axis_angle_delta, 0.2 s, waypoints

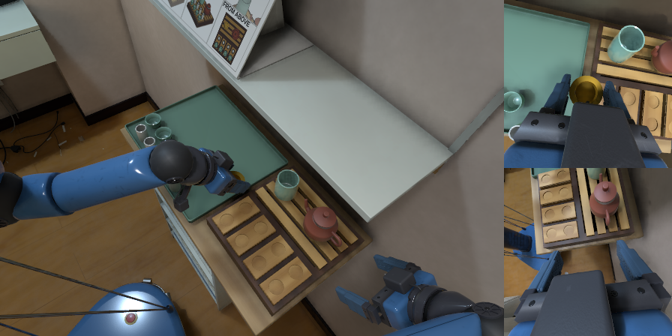R 619 -188 164, -10 64 -76, 99 16 0, 94. L 511 144 122, 62 10 -78, 16 -99 0, 57. Base. Camera 326 -234 778, 29 48 -83, 89 -45 5

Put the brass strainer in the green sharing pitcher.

right position: 0.0 0.0 0.0
left position: 2.4 -0.9 1.3; rotation: 0.76 0.26 -0.60 0.1; gripper: 5.5
base: 0.0 0.0 0.0
